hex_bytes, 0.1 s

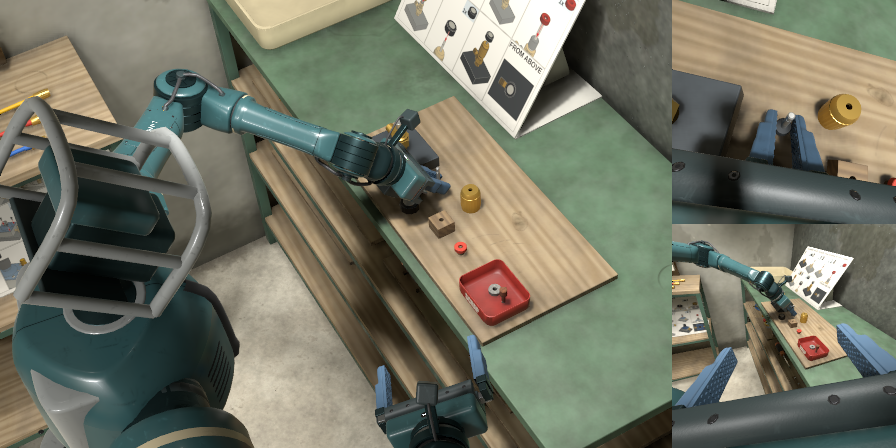R -19 1166 792, -4 20 98, 95 -30 10, 110. L 13 1391 1308, 61 72 32, 47 0 -88, 17. Base. Camera 2277, -9 75 66, 99 11 0

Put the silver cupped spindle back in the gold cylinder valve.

80080080080080080000085678F7548198017E6F06800800800
